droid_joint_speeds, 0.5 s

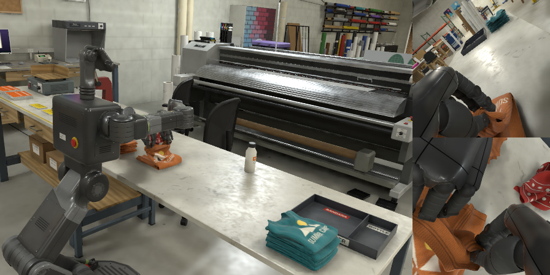R joints 93 6 -94 63 102 -68 -32, 526 53 101, 0 -28 -96, 6 96 -28, 0, tips 16 39 125, 22 52 126, 4 51 126, -13 47 121, -28 49 109. L joints 59 51 -65 109 111 -47 -48, 404 63 102, 0 -40 -91, -8 91 -40, 0, tips 13 -40 123, 27 -49 125, 5 -52 126, -13 -47 121, -27 -49 109. Torso joints 281. Base. Camera -809 -1375 778, 72 62 -31, 66 -75 6

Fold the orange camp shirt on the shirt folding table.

[-0.10, -0.24, -0.04, -0.25, -0.09, 0.02, 0.00, 1.00, 0.000, 0.000, 0.000, 0.000, 0.000, 0.000, 0.000, 0.000, 0.000, 0.000, 0.000, 0.000, 0.000, 0.000, 0.000, -0.26, 0.12, 0.11, -0.14, 0.31, -0.03, -0.50, 1.00, 0.000, 0.000, 0.000, 0.000, 0.000, 0.000, 0.000, 0.000, 0.000, 0.000, 0.000, 0.000, 0.000, 0.000, 0.000, 0.001, 0.000, 0.000, 0.000]
